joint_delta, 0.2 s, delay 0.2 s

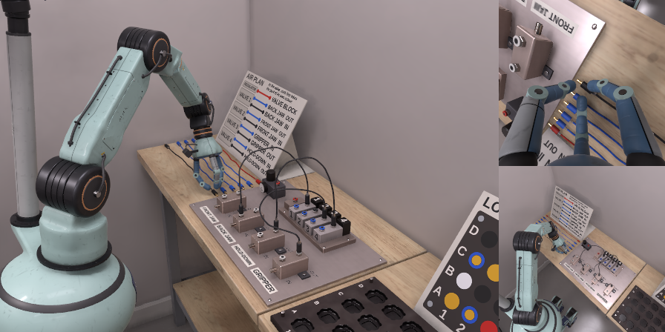R joints -29 36 95 -27 62 -34, 427 156 27, -7 -42 -91, 15 89 -42, 21, tips 0 -19 146, 16 9 146, -16 9 146. Torso joints 255. Camera -279 -1015 755, 53 73 -44, 81 -59 -2

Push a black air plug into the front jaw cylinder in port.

R478538471464554536499t500500500i501500500m500500500
